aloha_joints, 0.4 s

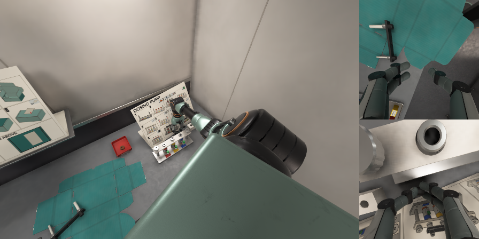R joints 19 30 57 33 -88 -79, 455 -466 41, -12 12 -99, 46 88 5, 4, tips 0 -10 144, 12 9 145, -12 13 147. L joints 0 17 114 18 -112 7, 402 299 159, 0 0 -100, -100 0 0, 37, tips 0 28 146, 12 -26 147, -12 -26 146. Torso joints 908. Base. Head -50 50. Camera 103 -60 816, 41 -49 -77, -77 -64 0
[-0.008, 0.288, 1.989, 0.312, -1.957, 0.126, 0.29, 0.000, 0.028, 0.146, 0.012, -0.026, 0.147, -0.012, -0.026, 0.146, 0.335, 0.515, 0.993, 0.575, -1.542, -1.377, 0.03, 0.000, -0.010, 0.144, 0.012, 0.009, 0.145, -0.012, 0.013, 0.147, 0.908, 0.000, 0.000, 0.000, -0.874, 0.872]

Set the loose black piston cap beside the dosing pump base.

[-0.009, 0.287, 1.990, 0.311, -1.958, 0.126, 0.29, 0.000, 0.028, 0.146, 0.012, -0.026, 0.147, -0.012, -0.026, 0.146, 0.313, 0.592, 1.026, 0.646, -1.570, -1.394, 0.00, 0.000, -0.001, 0.140, 0.012, 0.006, 0.144, -0.012, 0.003, 0.143, 0.909, 0.000, 0.000, 0.000, -0.873, 0.872]
